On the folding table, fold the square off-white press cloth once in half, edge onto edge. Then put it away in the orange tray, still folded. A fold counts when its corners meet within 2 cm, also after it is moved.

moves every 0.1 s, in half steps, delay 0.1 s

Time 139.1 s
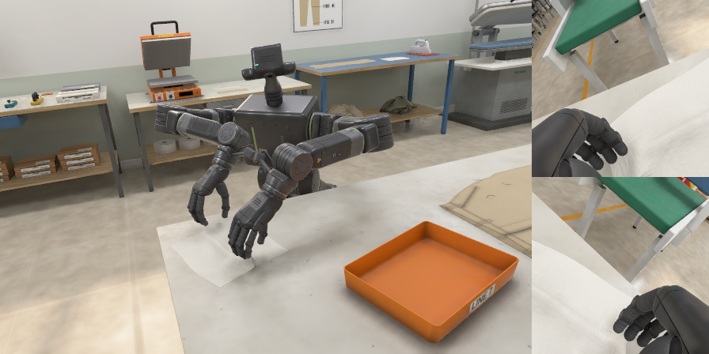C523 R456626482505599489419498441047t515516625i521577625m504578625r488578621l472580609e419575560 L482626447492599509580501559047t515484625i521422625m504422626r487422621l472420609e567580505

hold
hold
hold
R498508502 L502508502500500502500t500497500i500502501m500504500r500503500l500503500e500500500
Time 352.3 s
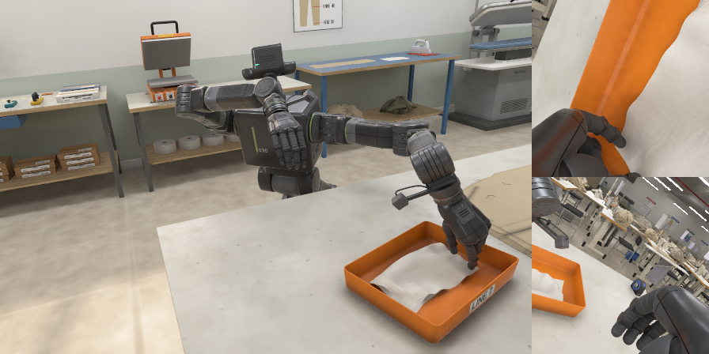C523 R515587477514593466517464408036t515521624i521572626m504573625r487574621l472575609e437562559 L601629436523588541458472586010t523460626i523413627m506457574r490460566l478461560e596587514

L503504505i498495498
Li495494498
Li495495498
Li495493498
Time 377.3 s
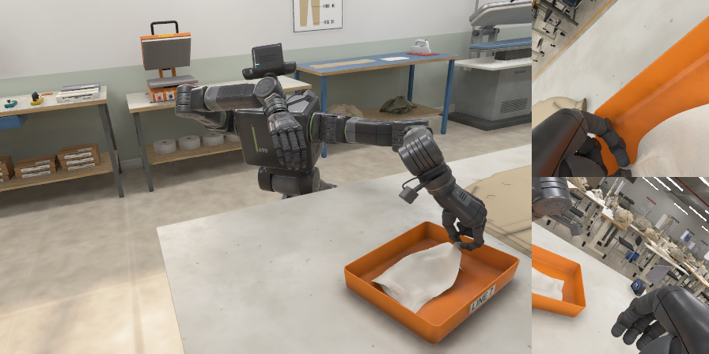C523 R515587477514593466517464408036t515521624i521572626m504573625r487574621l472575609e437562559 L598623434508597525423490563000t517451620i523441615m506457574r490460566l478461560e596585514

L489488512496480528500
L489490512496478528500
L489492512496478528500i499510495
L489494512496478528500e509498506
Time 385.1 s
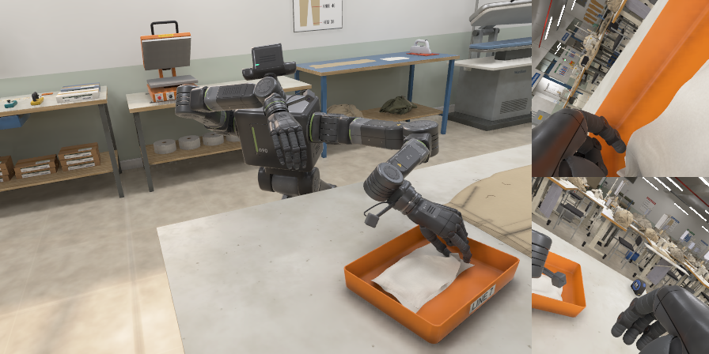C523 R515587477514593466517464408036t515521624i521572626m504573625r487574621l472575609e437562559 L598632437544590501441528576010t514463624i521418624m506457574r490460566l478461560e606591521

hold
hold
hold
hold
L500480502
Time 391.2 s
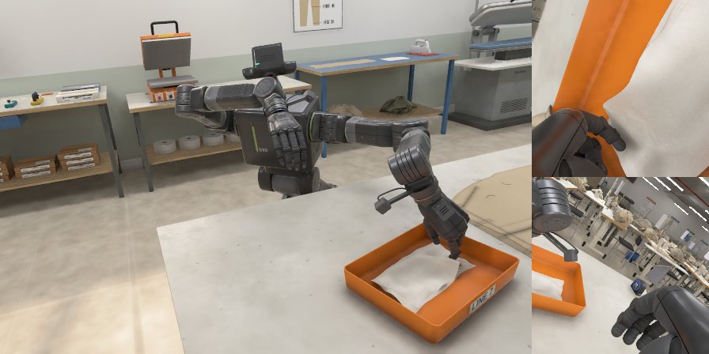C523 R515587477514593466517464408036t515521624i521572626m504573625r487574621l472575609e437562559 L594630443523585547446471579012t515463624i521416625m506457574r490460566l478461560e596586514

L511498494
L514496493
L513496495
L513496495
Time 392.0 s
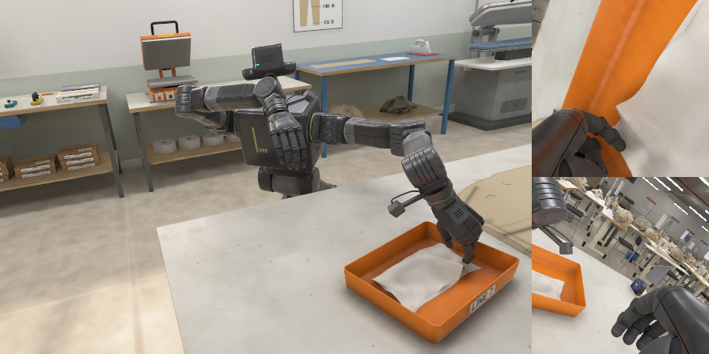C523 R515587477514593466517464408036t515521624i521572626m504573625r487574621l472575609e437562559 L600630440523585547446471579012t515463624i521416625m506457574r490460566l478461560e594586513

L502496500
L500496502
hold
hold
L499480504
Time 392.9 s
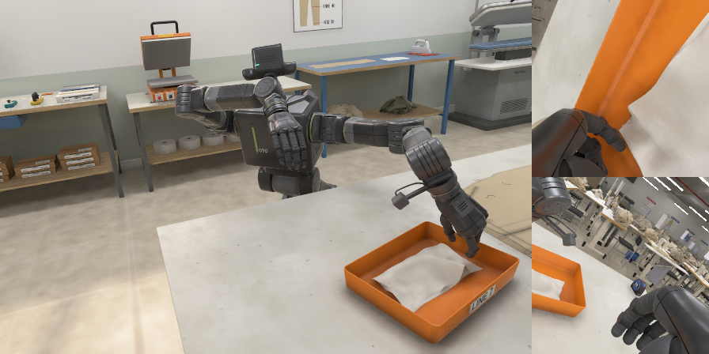C523 R515587477514593466517464408036t515521624i521572626m504573625r487574621l472575609e437562559 L600623439517587546445469577012t515463624i521416625m506457574r490460566l478461560e593583513

L511470504488480526500
L513480505488480526500
L516488503489482524500
L514492503489484520500
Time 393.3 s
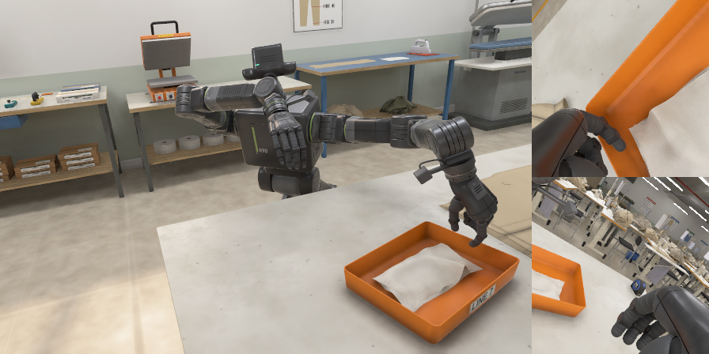C523 R515587477514593466517464408036t515521624i521572626m504573625r487574621l472575609e437562559 L601618439496591540441465573012t515463624i521416625m506457574r490460566l478461560e595582514

L511494504492488517500
hold
hold
hold
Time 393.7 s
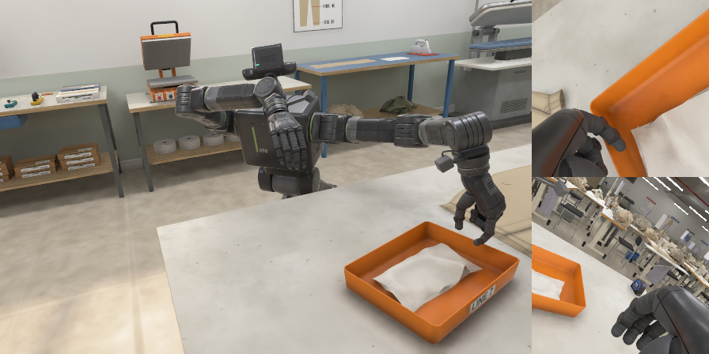C523 R515587477514593466517464408036t515521624i521572626m504573625r487574621l472575609e437562559 L603617439482592534439462570012t515463624i521416625m506457574r490460566l478461560e598583516

Lt500508500
Lt502515501
Lt502528502
Lt502530501
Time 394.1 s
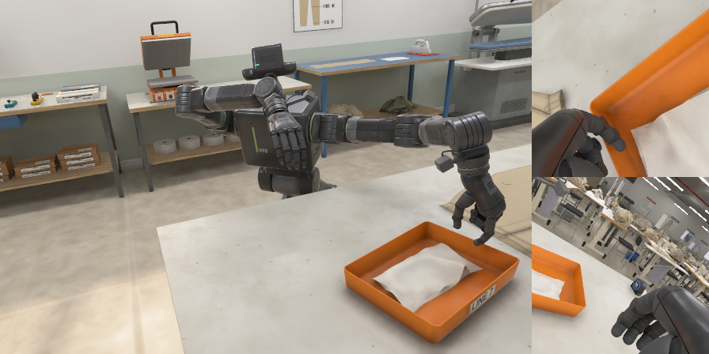C523 R515587477514593466517464408036t515521624i521572626m504573625r487574621l472575609e437562559 L603617439482592535439462570019t515470625i521416625m506457574r490460566l478461560e598583516

Lt500524500
Lt499518498
Lt498515497
hold
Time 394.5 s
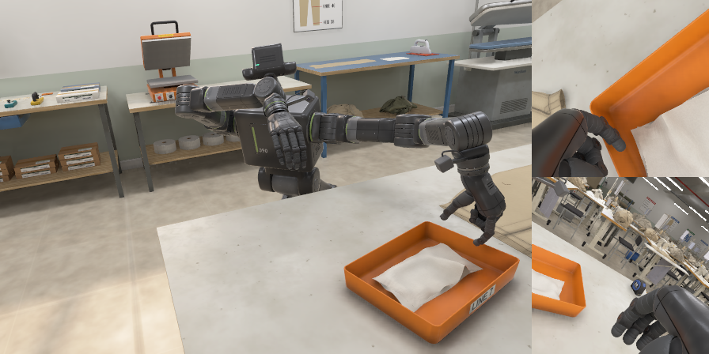C523 R515587477514593466517464408036t515521624i521572626m504573625r487574621l472575609e437562559 L603617439482592535439462570051t516503626i521416625m506457574r490460566l478461560e598583516

hold
L493496496494512499500
L488496491490526498500
L486496489491534496500
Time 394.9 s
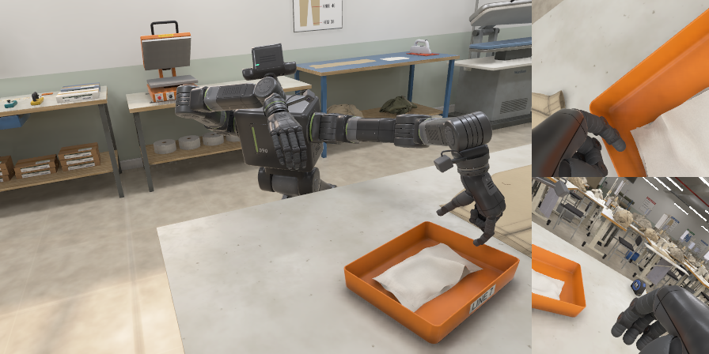C523 R515587477514593466517464408036t515521624i521572626m504573625r487574621l472575609e437562559 L603617438483593534441463572061t515512623i521416625m506457574r490460566l478461560e598583516

L486496489489536496500
L486496489489536496500e511498504
L486496489489536496500
L484494488488536497500
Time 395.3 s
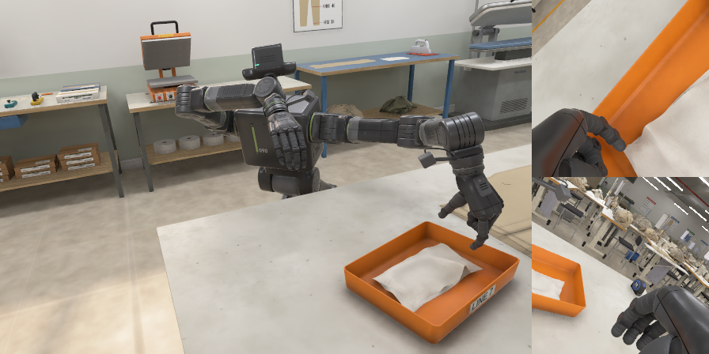C523 R515587477514593466517464408036t515521624i521572626m504573625r487574621l472575609e437562559 L600617434496596529463471589061t515512623i521416625m506457574r490460566l478461560e601584518

L486496489488536497500
L486496489489536496500
L486494489489536496500
L486494489490534498500
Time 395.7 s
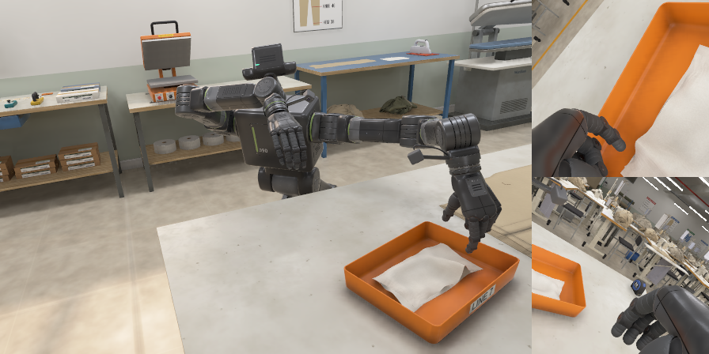C523 R515587477514593466517464408036t515521624i521572626m504573625r487574621l472575609e437562559 L598617431506598521487480597061t515512623i521416625m506457574r490460566l478461560e604585520

L488496489490534498500
L488498489489534496500
L486496491489536496500
L486496491489536496500
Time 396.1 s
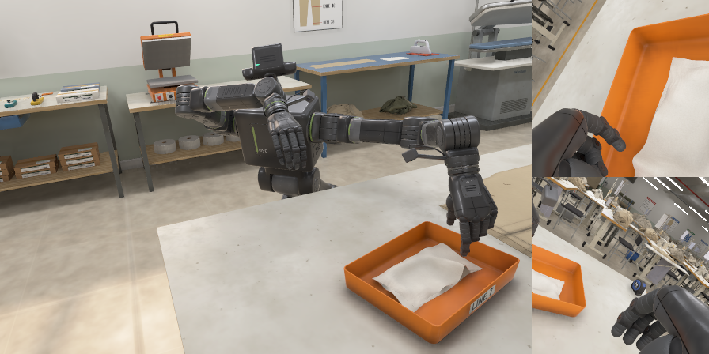C523 R515587477514593466517464408036t515521624i521572626m504573625r487574621l472575609e437562559 L596617428511598513509486599061t515512623i521416625m506457574r490460566l478461560e604586520

L488498489488536497500
L488498489488534497500
L488500489491534496500
L488500491491536496500
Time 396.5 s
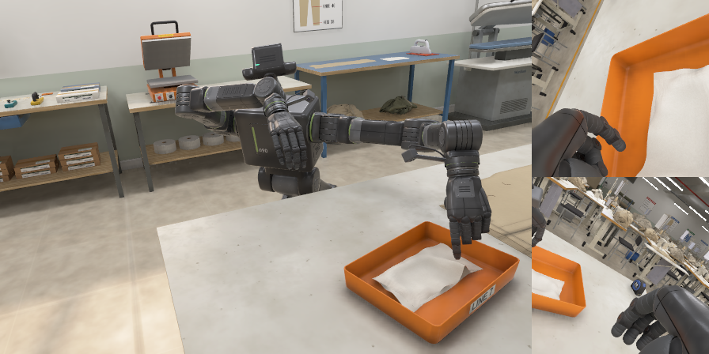C523 R515587477514593466517464408036t515521624i521572626m504573625r487574621l472575609e437562559 L594617425516599502534493594061t515513623i521416625m506457574r490460566l478461560e605588520

L488500491488536497500
L488502491488536497500
L490504492489534496500
L490508492489536496500
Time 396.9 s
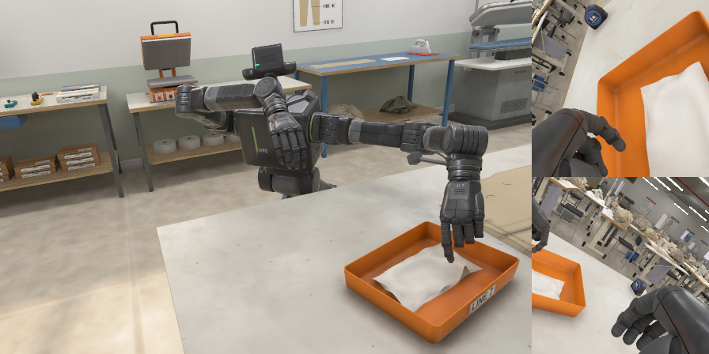C523 R515587477514593466517464408036t515521624i521572626m504573625r487574621l472575609e437562559 L591618422518598490557498582061t515513623i521416625m506457574r490460566l478461560e604590520

L491514494491536496500e490504492
L493526496491534496500
L494534499490530498500
L500538502492522498500
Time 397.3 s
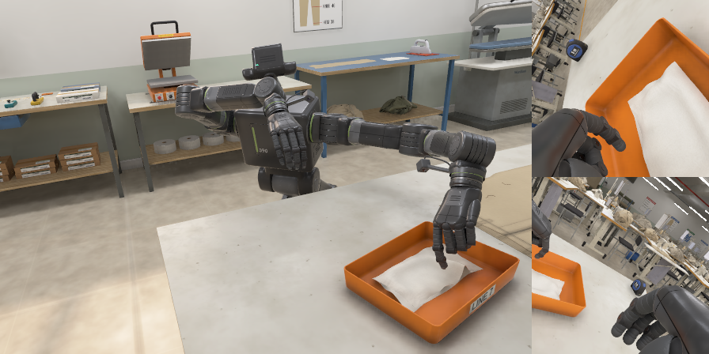C523 R515587477514593466517464408036t515521624i521572626m504573625r487574621l472575609e437562559 L589622419517596478576502565061t515513623i521416625m506457574r490460566l478461560e603591518

L499530504494516499500
L497516503
hold
L499496504
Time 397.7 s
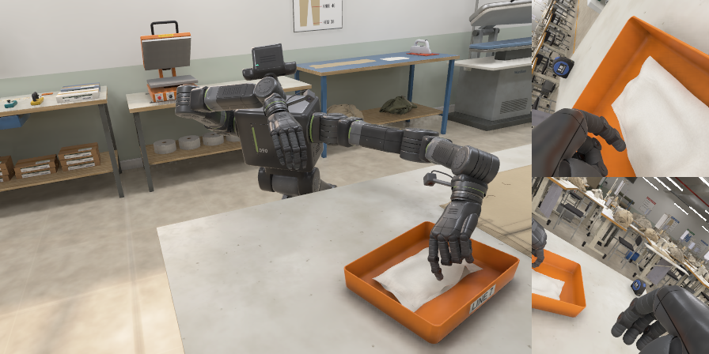C523 R515587477514593466517464408036t515521624i521572626m504573625r487574621l472575609e437562559 L589628419515595473583503555061t515513623i521416625m506457574r490460566l478461560e604595519

hold
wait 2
L497504503
L497512503
L497516503
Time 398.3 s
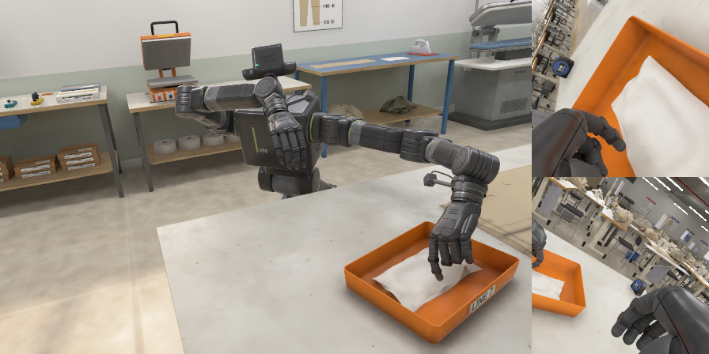C523 R515587477514593466517464408036t515521624i521572626m504573625r487574621l472575609e437562559 L589629419514595473583503555061t515513623i521416625m506457574r490460566l478461560e604595519

L499514504500500502500
L499514504
L499510504
L497504503498500500500
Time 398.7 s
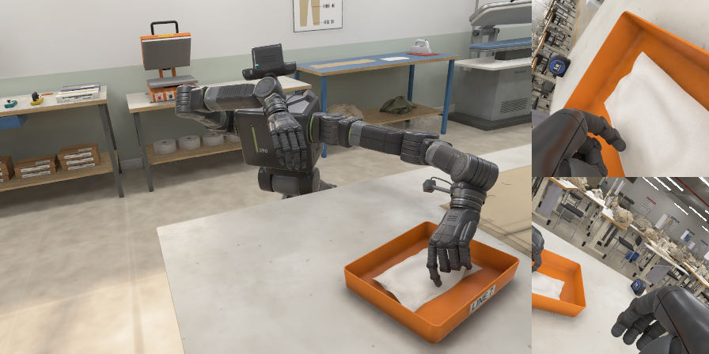C523 R515587477514593466517464408036t515521624i521572626m504573625r487574621l472575609e437562559 L589633419514595473583504555061t515513623i521416625m506457574r490460566l478461560e605596519

L499502504
hold
hold
L499502504502500498500
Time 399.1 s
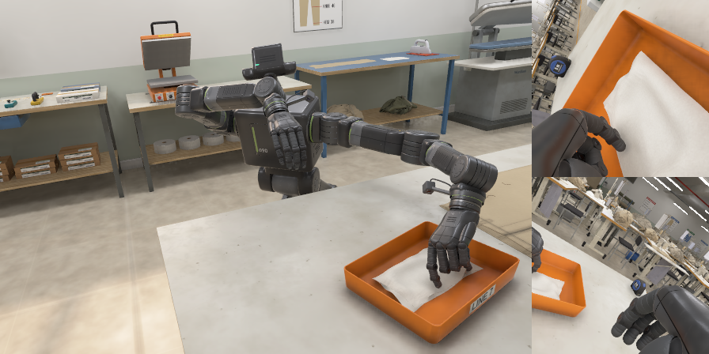C523 R515587477514593466517464408036t515521624i521572626m504573625r487574621l472575609e437562559 L589633419514595472583505555061t514513623i521416625m506457574r490460566l478461560e606597520

L499502504503500497500
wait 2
Li501493500
Li500499501
Li500499501
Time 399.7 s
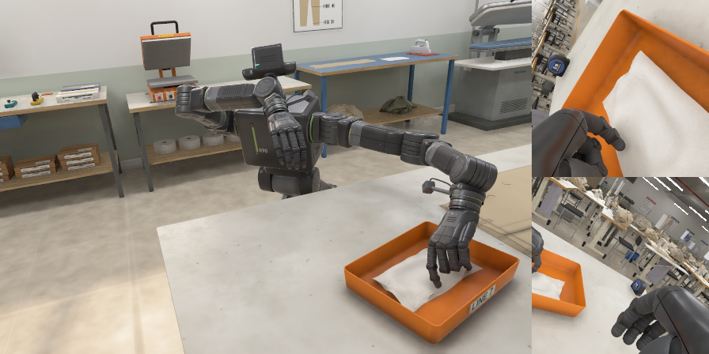C523 R515587477514593466517464408036t515521624i521572626m504573625r487574621l472575609e437563559 L589633419514595472583504555062t514513623i520414626m506457574r490460566l478461560e605597520

L498502502i500500501
Li500498501
Li500497501
Li501496500
L499504504i501495500
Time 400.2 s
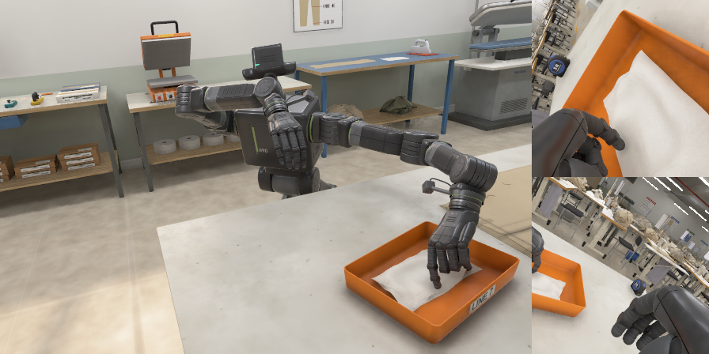C523 R515587477514593466517464408036t515521624i521572626m504573625r487574621l472575609e437563559 L589633419514595472583504555063t514513623i520413627m506457574r490460566l478461560e605597519

Li501495500
hold
Li501495500
Li501495500
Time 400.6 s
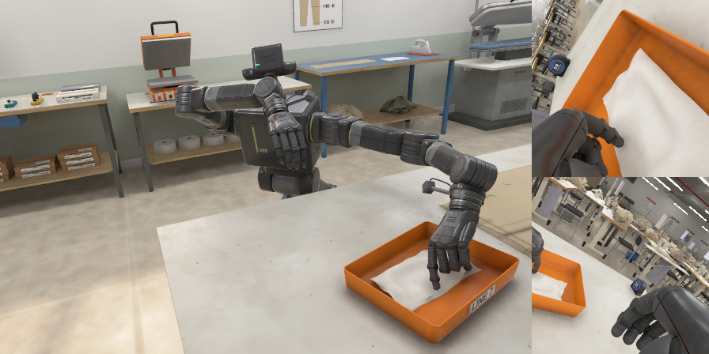C523 R515587477514593466517464408036t515521624i521572626m504573625r487574621l472575609e437563559 L589633419514595472583504555065t514513623i520409627m506457574r490460566l478461560e605597520

Li501494499
Li501492498
Li501492498
Li501496499
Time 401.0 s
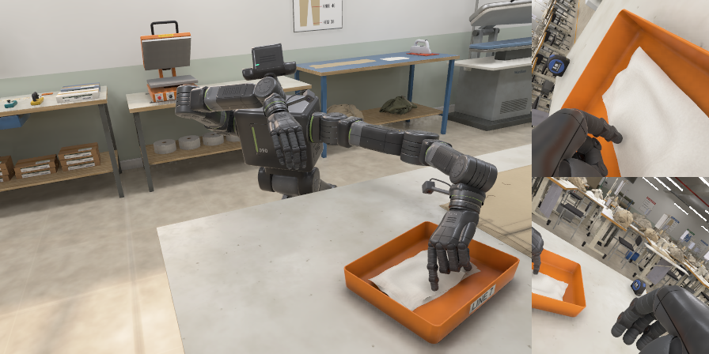C523 R515587477514593466517464408036t515521624i521572626m504573625r487574621l472575609e437563559 L589633419514595472583504555068t514513623i520402626m506457574r490460566l478461560e605597519

L499500504497500503500i501498500
L501500504497500505500i501498500
Li501498499
hold
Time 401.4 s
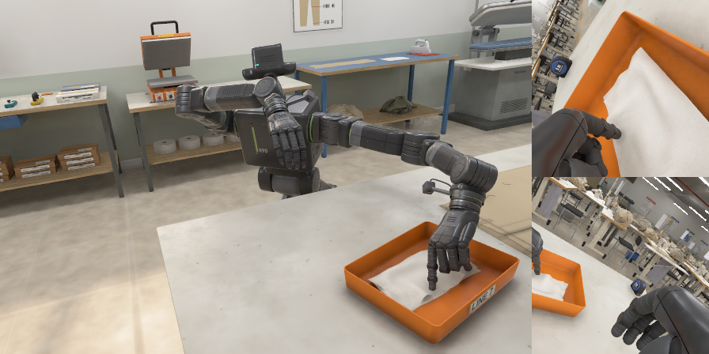C523 R515587477514593466516464408036t515521624i521572626m504573625r487574621l472575609e437562559 L589633419513595471583506555071t513513622i521398626m506457574r490460566l478461560e606597520

hold
Li500496499
hold
Li500493498
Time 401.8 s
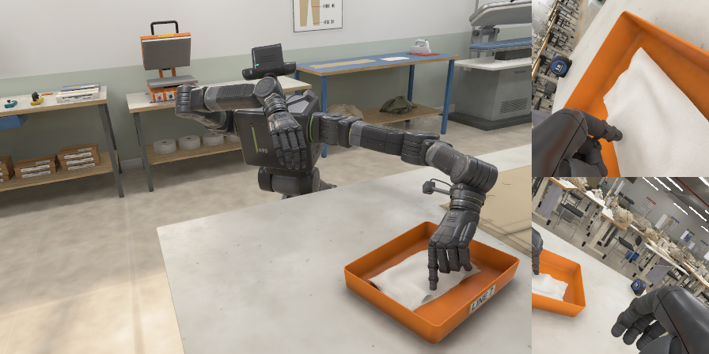C523 R515587477514593466517464408036t515521624i521572626m504573625r487574621l472575609e437562559 L589633419513595471583506555070t513513622i521399626m506457574r490460566l478461560e606597520

Li500492497
hold
hold
hold
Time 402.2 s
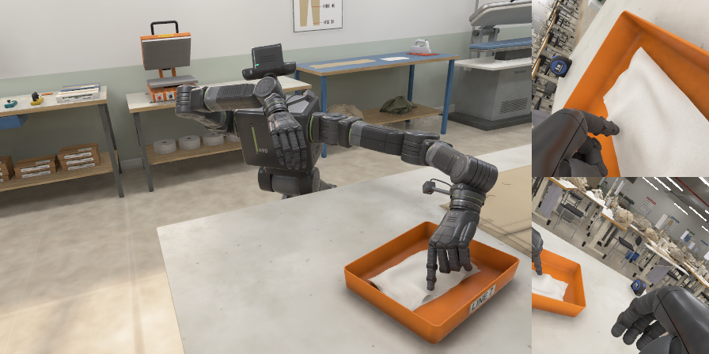C523 R515587477514593466517464408036t515521624i521572626m504573625r487574621l472575609e437562559 L589633419513595472583505555074t513513623i521392623m506457574r490460566l478461560e606597520

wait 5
L498486502
L494472499498500502500
L476466489494500499500
L457470481493498496500
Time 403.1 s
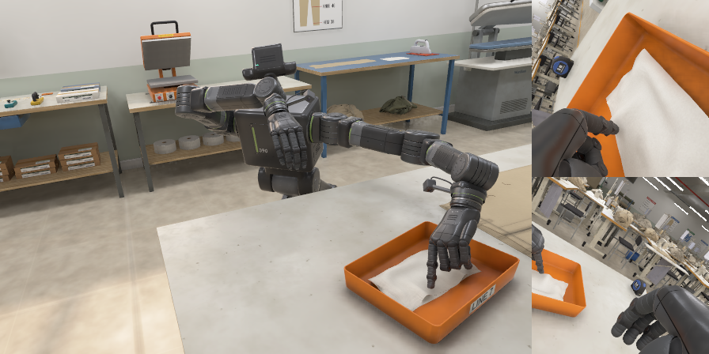C523 R515588477514593466517464408036t515521624i521572626m504573625r487574621l472575609e437563559 L589631418512595471583506556074t514513623i521391623m506457574r490460566l478461560e605596520

L443480471491496496500
L439490468491494494500
L443498469491494494500e466494478
L449500471493496496500e462494477
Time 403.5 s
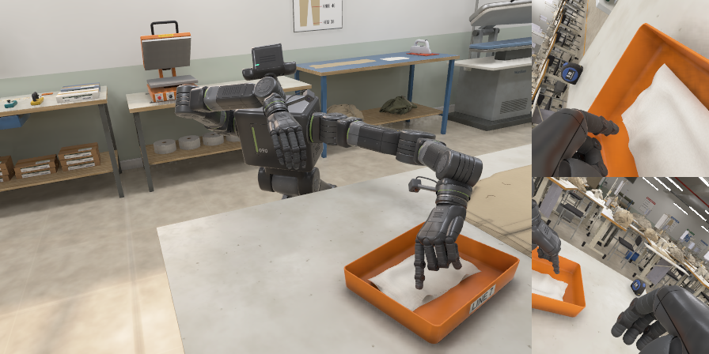C523 R515587477514593466516464408036t515521624i521572626m504573625r487574621l472575609e437562559 L579627412516593466582506557074t514513623i521391623m506457574r490460566l478461560e600595516

L463504480
L472510486498498500500
L487506495
L494500501
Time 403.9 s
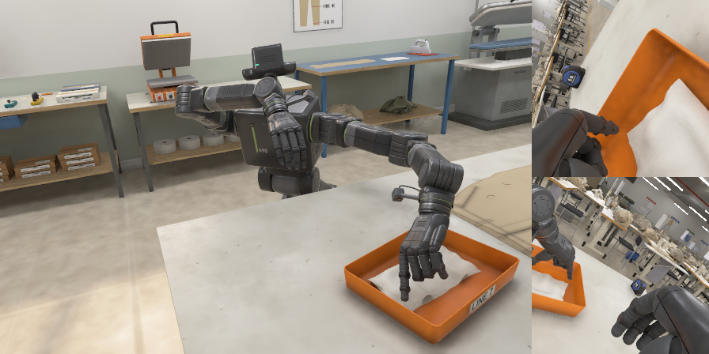C523 R515587477514593466517464408036t515521624i521572626m504573625r487574621l472575609e437562559 L571629407518591464581507559074t514513623i521391623m506457574r490460566l478461560e594595512

hold
hold
Li500506502
Li501503501
Li501502501
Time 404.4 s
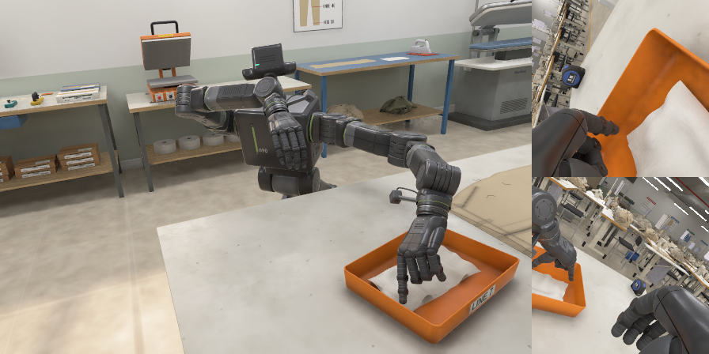C523 R515587477514593466517464408036t515521624i521572626m504573625r487574621l472575609e437562559 L570629406519591464580507559073t514513623i521393624m506457574r490460566l478461560e593595512

Li501497499
hold
Li500499500
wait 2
Li500501500
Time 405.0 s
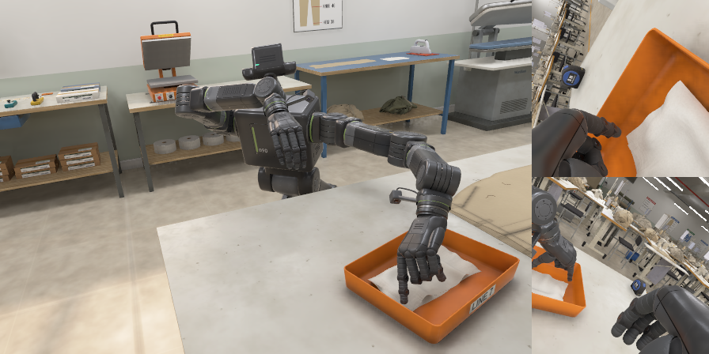C523 R515587477514593466517464408036t515521624i521572626m504573625r487574621l472575609e437562559 L570629406519591464580507559071t515513623i522396625m506457574r490460566l478461560e593595512

Li500502500
Li500503501
Li500505501
L499498504
L499504504i500502500
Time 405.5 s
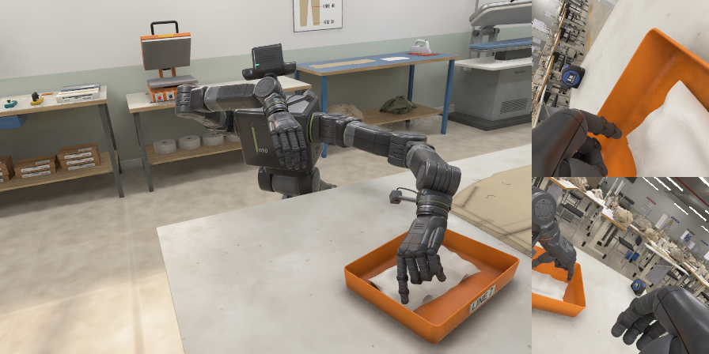C523 R515587477514593466517464408036t515521624i521572626m504573625r487574621l472575609e437562559 L570629406519591464580507559070t515513623i522399626m506457574r490460566l478461560e593595512

L499508504i500503500
L499512504i499504500
L499512504i499505500
L499510504i500505500
